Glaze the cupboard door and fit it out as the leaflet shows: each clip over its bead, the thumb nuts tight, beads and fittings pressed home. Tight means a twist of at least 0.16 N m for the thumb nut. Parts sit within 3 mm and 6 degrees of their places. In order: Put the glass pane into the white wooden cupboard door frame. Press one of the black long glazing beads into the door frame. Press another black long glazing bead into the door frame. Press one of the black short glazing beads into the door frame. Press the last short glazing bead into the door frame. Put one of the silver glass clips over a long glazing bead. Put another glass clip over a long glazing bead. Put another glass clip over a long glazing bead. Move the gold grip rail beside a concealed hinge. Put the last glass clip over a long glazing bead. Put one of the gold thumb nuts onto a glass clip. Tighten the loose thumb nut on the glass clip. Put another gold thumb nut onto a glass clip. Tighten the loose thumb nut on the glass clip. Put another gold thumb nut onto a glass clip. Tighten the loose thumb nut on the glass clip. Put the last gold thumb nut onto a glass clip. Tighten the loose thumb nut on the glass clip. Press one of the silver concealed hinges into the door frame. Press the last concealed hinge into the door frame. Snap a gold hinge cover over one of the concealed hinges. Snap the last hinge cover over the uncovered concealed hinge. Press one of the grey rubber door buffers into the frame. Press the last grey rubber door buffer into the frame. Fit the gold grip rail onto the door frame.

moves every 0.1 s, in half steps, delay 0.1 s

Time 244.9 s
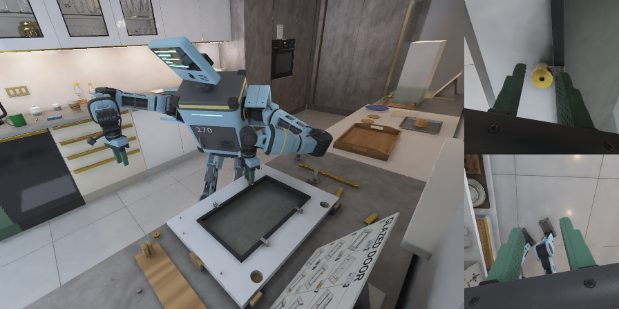C527 R370614459500600500416500554040e335553528 L513637447501600501545501411035e587597455

L500500500500476500500
hold
hold
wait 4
L500500500500500500497
hold
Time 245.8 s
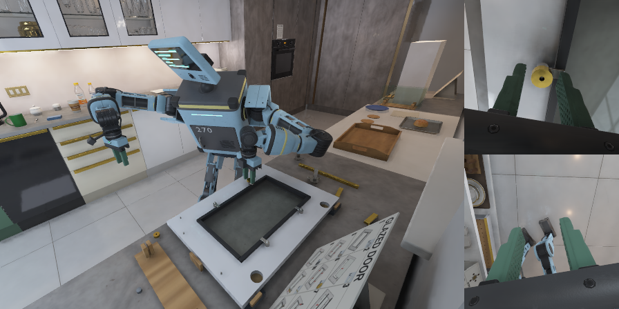C527 R370614459500600500416500554040e335553528 L513637447500600501559501419035e587598455

L500500500500500500497
hold
L500500500500500500497
hold
L500500500500500500497
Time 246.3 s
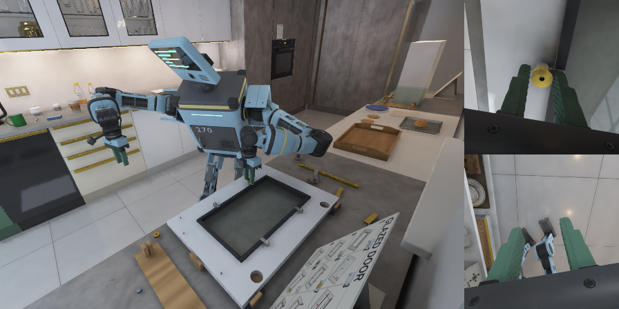C527 R370614459500600500416500554040e335553528 L513637447500600501559501419026e587598455

hold
L500500500500500500497
hold
L500500500500500500497
L500500500500500500497
hold
L498500500500500500497
hold
hold
L500500500
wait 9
L500500500500506500500
L500500500500520500500
